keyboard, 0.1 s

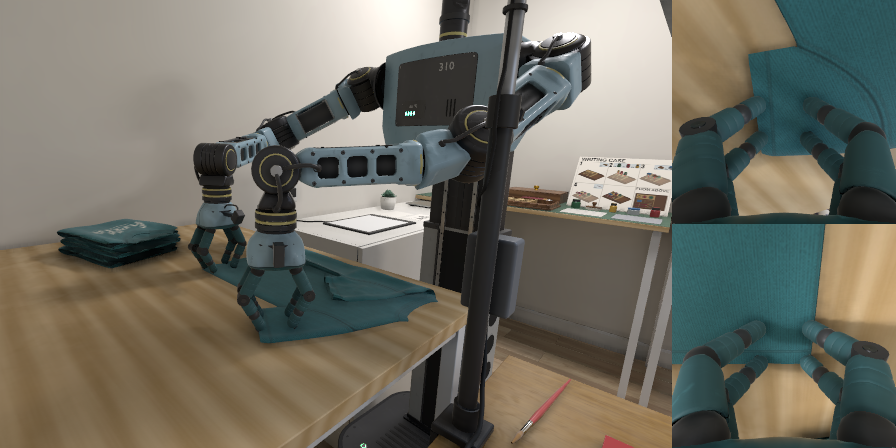R -245 256 769, 0 100 0, -68 0 -73, 31, tips 18 -23 131, 19 24 131, -19 24 131, -19 -24 131. L -83 255 522, 0 100 0, 97 0 25, 31, tips 18 24 131, 19 -24 131, -19 -24 131, -19 24 131. Base. Camera 1114, 1 21 98, 100 -4 0

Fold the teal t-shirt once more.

R> f1 L> f1 w1
